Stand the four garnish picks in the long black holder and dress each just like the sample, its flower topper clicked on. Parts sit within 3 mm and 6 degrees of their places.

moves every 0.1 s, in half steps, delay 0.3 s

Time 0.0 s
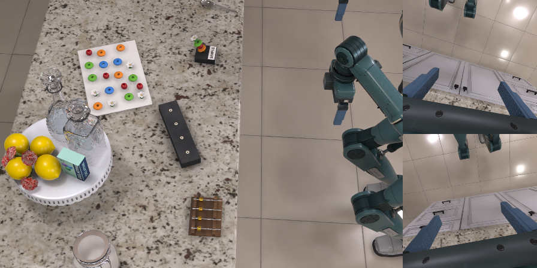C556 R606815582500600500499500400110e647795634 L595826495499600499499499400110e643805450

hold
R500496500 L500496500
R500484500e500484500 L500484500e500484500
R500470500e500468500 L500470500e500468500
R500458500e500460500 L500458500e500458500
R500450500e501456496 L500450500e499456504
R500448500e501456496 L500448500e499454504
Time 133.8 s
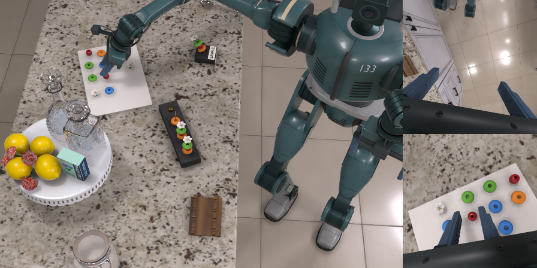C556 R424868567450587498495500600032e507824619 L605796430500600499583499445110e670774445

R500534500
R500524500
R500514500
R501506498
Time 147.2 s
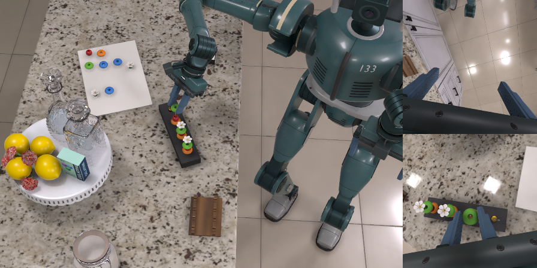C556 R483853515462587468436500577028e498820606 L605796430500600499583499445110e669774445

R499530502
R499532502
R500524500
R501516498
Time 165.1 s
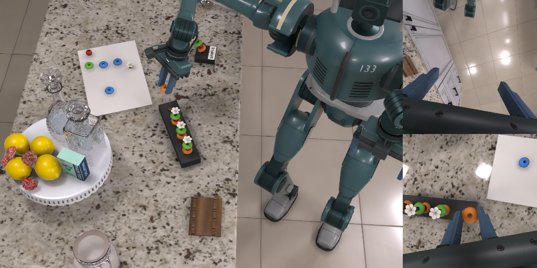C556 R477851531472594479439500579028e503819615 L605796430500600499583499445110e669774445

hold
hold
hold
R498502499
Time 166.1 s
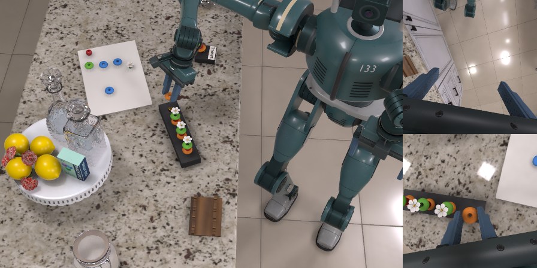C556 R479855528473594478436500577028e502819613 L605796430500600499583499445110e670774445

R502542501
R502528501
R499516502
hold
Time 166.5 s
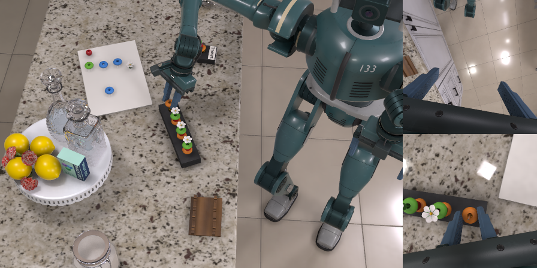C556 R479865528473594478436500577028e503819614 L605796430500600499583499445110e670774445

R500502500500500500514
R500502500501500498509
hold
R500500500500500500500
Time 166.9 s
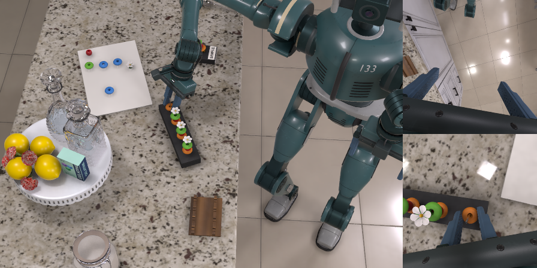C556 R479869529473594478436500577028e503819615 L605796430500600499583499445110e670774445

R500498500
hold
hold
hold
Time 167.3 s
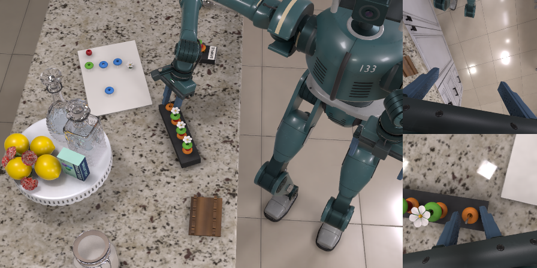C556 R479869529474594478436500577037e503819615 L605796430500600499583499445110e669774445

R503474500
R502446501
R497420507500502500500
R485414522500506500495
R458440543500514500500
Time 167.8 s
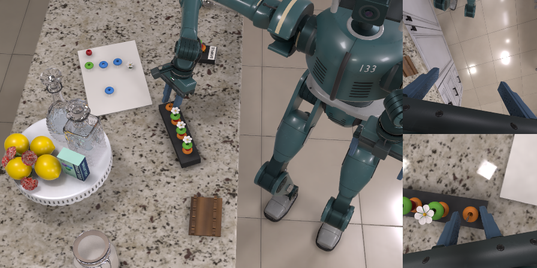C556 R479865529473594478436500577037e503819615 L605796430500600499583499445110e670774445

R430474565500524500500e519500528
R417494575500528500500e522504530
R415502578500528500500
R417504575500528500500
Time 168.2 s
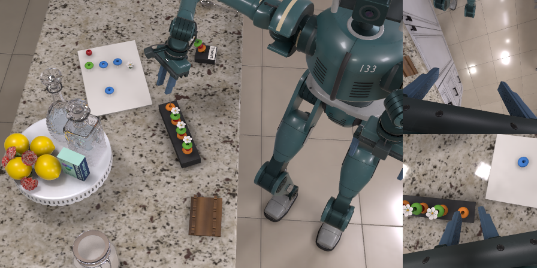C556 R473851535472594480442500582032e504818616 L605796430500600499583499445110e669774445

R417506575502528501500
R414506572502528501500
R414506572500528500500
R415508571500528500500
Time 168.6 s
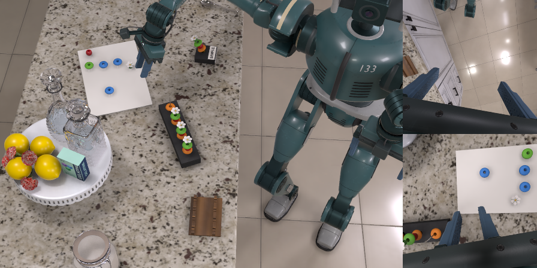C556 R455851552469594486461501592032e509819622 L605796430500600499583499445110e669774445

R417512572502528501500
R418522570500526503500
R422530568500526503500
R426538566502526501500
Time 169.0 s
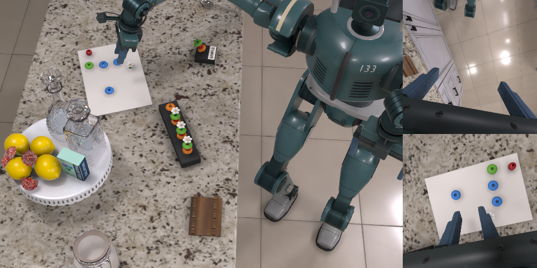C556 R437853568467594493481501598032e509818622 L605796430500600499583499445110e669774445

R430542562502524501500
R437544557502522501500
R448540548500518503500
R464532535499514502500
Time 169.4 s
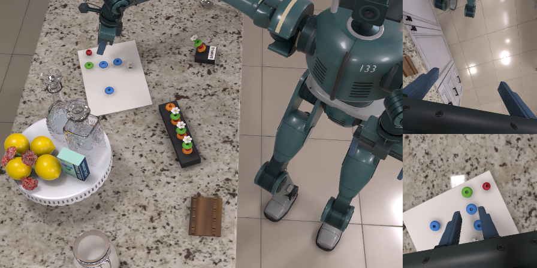C556 R422858581466594499498500600032e506818618 L605796430500600499583499445110e669774445

R475520521500508500500
R487510507502504501500
hold
hold
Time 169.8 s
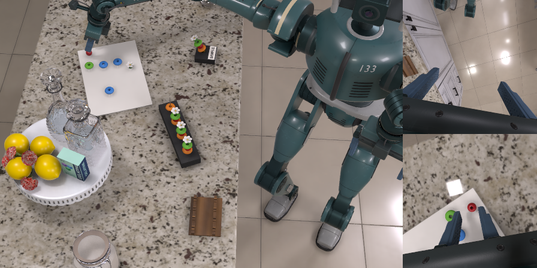C556 R411867593466594504512501599032e502820612 L605796430500600499583499445110e669774445

hold
R500516500
R498532499
R498536499
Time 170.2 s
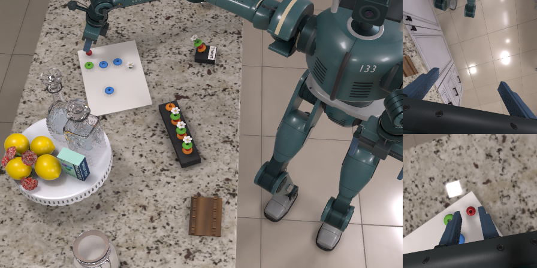C556 R410868594466594505514500599032e501820611 L605796430500600499583499445110e669774445

R497532500
R497524500
R500516500
R501508498
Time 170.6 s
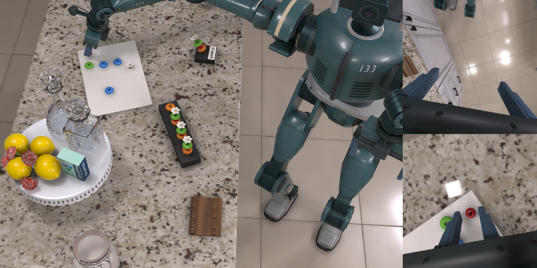C556 R409874593466594505514500599032e501821611 L605796430500600499583499445110e669774445

hold
hold
R500500500500500500481
hold
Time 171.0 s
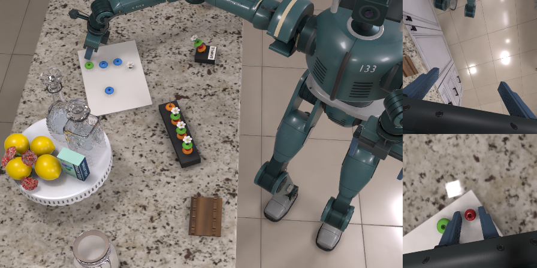C556 R409877593466594505514500599032e500821610 L605796430500600499583499445110e669774445

hold
hold
hold
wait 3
R500496500500500500492
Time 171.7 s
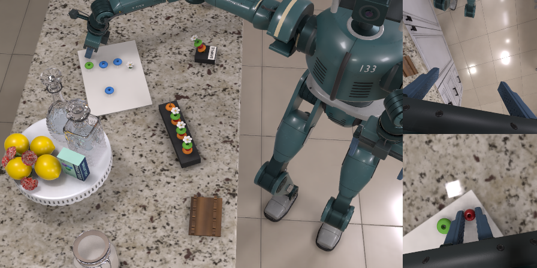C556 R409877593466594505514500599020e500821610 L605796430500600499583499445110e669774445

R502478501
R502462501
R502460501
R500470500
R500484500
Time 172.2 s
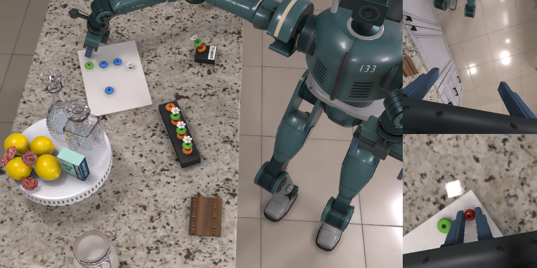C556 R409875593466594505514500599019e501821611 L605796430500600499583499445110e669774445

R500496500
hold
hold
R517486485500494500500
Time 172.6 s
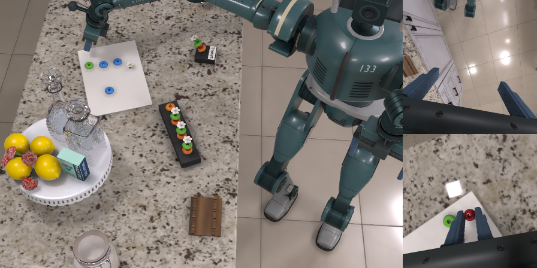C556 R410869594466594505514500599019e501820611 L605796430500600499583499445110e669774445

R536468468500488500500
R554452451500482500500
R567446439498478499500
R571448434498476499500
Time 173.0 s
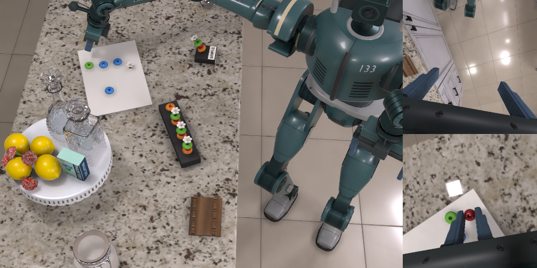C556 R412867591465594504511500599019e501820612 L604796430500600499583499445110e669774445

R571454434500476497500
R573462428500474497500
R574472426498474499500
R579484427500472500500
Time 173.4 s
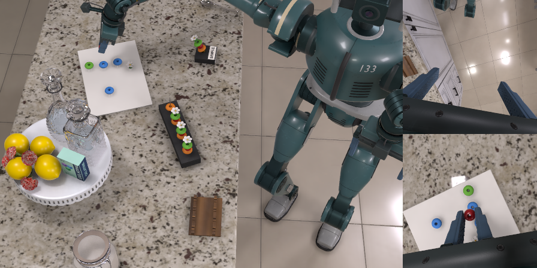C556 R426856579465594498495500600019e507817619 L605796430500600499583499445110e669774445

R580492429501472498500e503504505
R583498425500472497500e498508499
R583500425498472499500
R586500425498472499500
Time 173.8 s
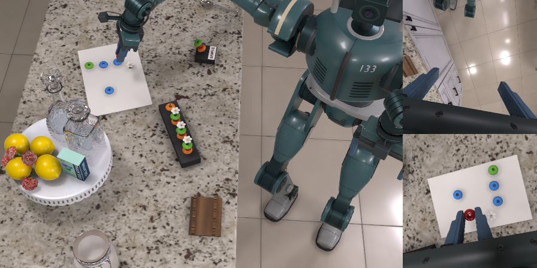C556 R442850563466594492475499597019e509816622 L605796430500600499583499445110e669774445

R583500425498472499500
R581500424501472498500
R577500426501472498500
R568502437498476499500
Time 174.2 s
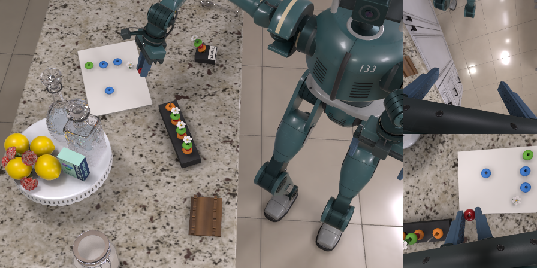C556 R460850547469594484456500590019e509817621 L605796430500600499583499445110e669774445

R556506450498480499500
R533512468498488499500
R517516483500494500500
R506512492
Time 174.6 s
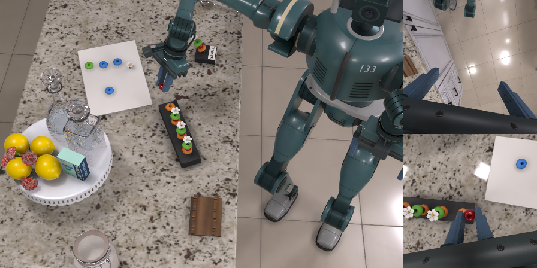C556 R475850532472594479440500580019e504818615 L605796430500600499583499445110e669774445

hold
hold
hold
R500504500
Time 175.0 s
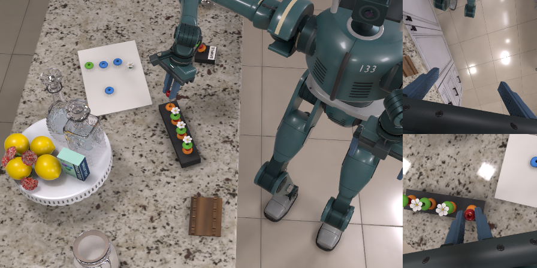C556 R479853529473594478436500577019e502819613 L605796430500600499583499445110e669774445

R500512500
R502524501
R500534503
R502546501
R502552501
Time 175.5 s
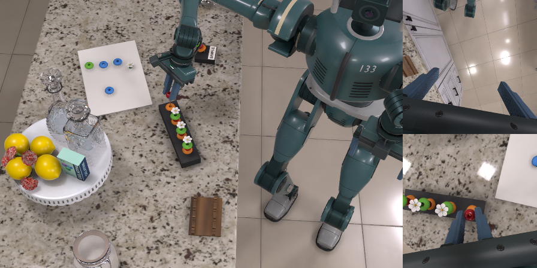C556 R479855528473594478436500577019e502819613 L605796430500600499583499445110e669774445

R502542501
R502524501
R500508500
R500502500500500500514
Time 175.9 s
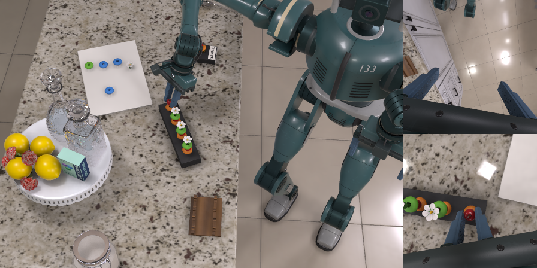C556 R479865529473594478436500577019e503818615 L605796430500600499583499445110e669774445

R500500500500500500510
hold
hold
hold
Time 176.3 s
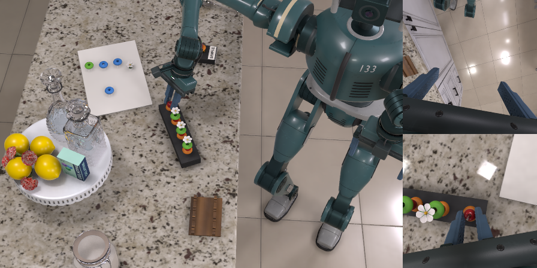C556 R479866529473594478436500577025e504818615 L605796430500600499583499445110e669774445

hold
R502474501
R499446504
R485428516500506500500
R465428528500512500511
R441452545501518498500
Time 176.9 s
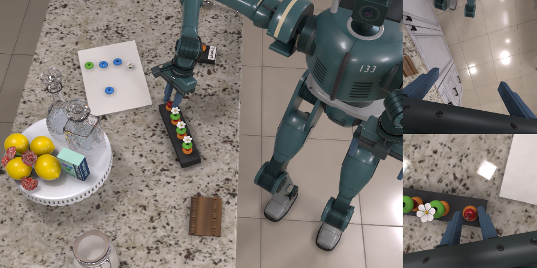C556 R479865529473594478436500577029e504818615 L605796430500600499583499445110e669774445

R420484559501524498500e512500520
R408500564500528500500
R406502563499528502500
R409504563502528501500
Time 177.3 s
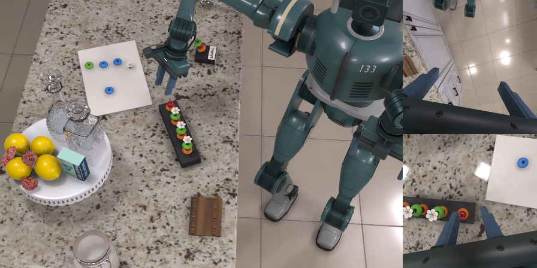C556 R472851535472594480442500582040e505817617 L605796430500600499583499445110e669774445

R410506564502528501500
R412510562500526500500
R410518561500526500500
R410528561502528501500
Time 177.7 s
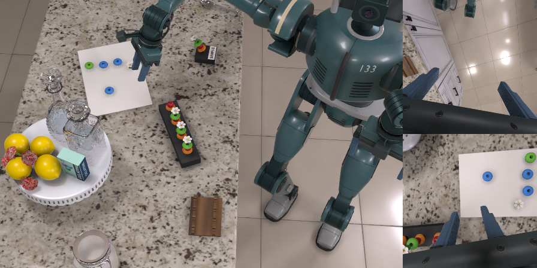C556 R452851549469594486461500592040e507817619 L605796430500600499583499445110e669774445

R411536560500526503500
R413542561500526503500
R417548559502524501500
R426550554502522501500
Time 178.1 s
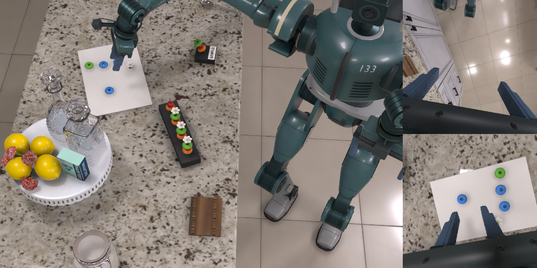C556 R433855563467594493480500598040e505818617 L605796430500600499583499445110e669774445

R439544544500518503500
R458530530500514503500
R472520519502508501500
R485510506
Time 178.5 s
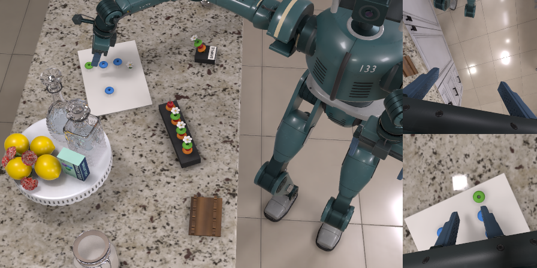C556 R416864576466594499498500600040e501820611 L605796430500600499583499445110e669774445

hold
hold
hold
hold
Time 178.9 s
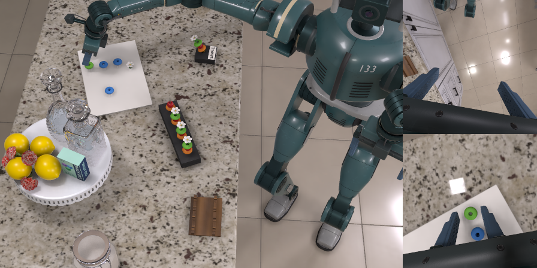C556 R409869580466594502504500600040e498822606 L605796430500600499583499445110e669774445

R503514500
R504528501
R503534500
R501532498
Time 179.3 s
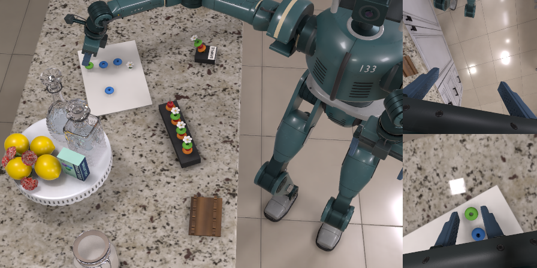C556 R409869580465594502504500600040e498822606 L605796430500600499583499445110e669774445

R501522498
R500514500
hold
R500502500
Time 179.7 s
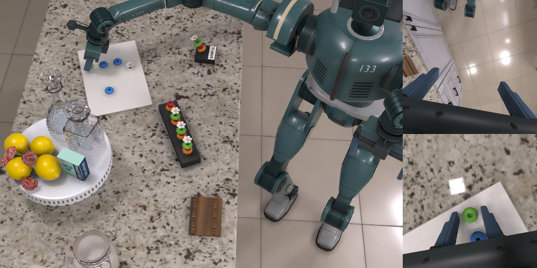C556 R410876580466594502504500600040e498822607 L605796430500600499583499445110e669774445

R500500500500502500480
hold
hold
hold
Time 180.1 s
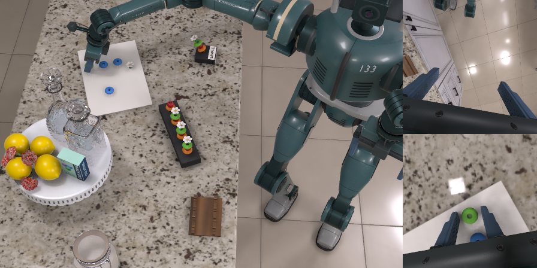C556 R410877580466594502505500600040e498823607 L605796430500600499583499445110e669774445

R500496500
R500480500
R500462500
R500460500
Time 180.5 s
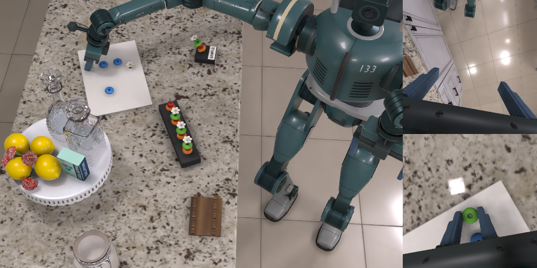C556 R410877580466594502505500600029e498823607 L605796430500600499583499445110e669774445

R500468500
R500484500
hold
R500500500
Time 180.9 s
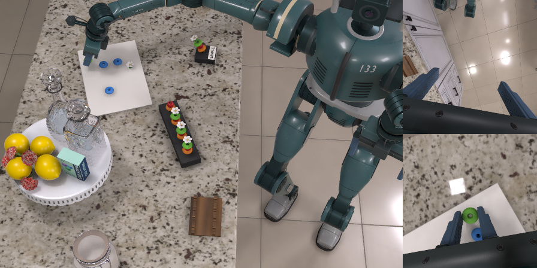C556 R410870580466594502505500600029e499822607 L605796430500600499583499445110e669774445

hold
R503498497500498500500
R516486487500494500500
R530472475500490500500
R546454465498486499500
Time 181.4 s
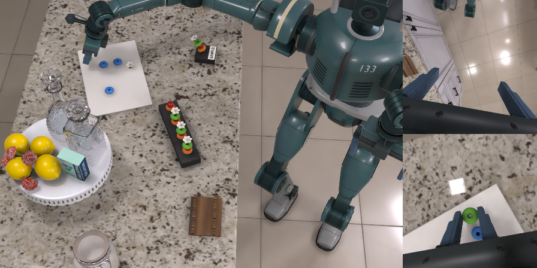C556 R410869580466594502505500600029e498822607 L605796430500600499583499445110e669774445

R559444455498482499500
R567446451500480500500
R572454448500478500500e516494525
R575464445498476499500e512498520
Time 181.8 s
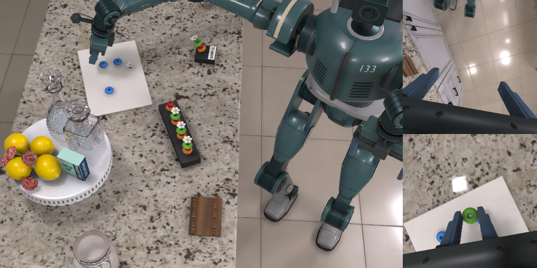C556 R417862574465594499497500600029e501820611 L605796430500600499583499445110e669774445

R579474440500474497500e510500516
R582482440500474497500
R583490441501474498500
R583494441500474500500
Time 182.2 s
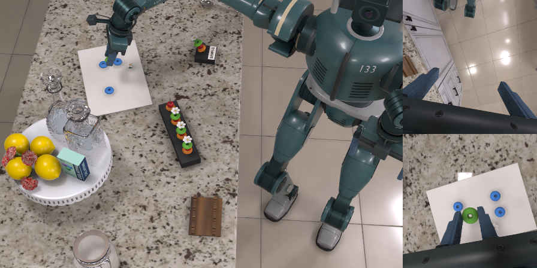C556 R433852563466594493480500598029e505818616 L605796430500600499583499445110e669775445

R583496441498474499500
R586498438500474497500
R587500436500474497500
R582500435500474500500
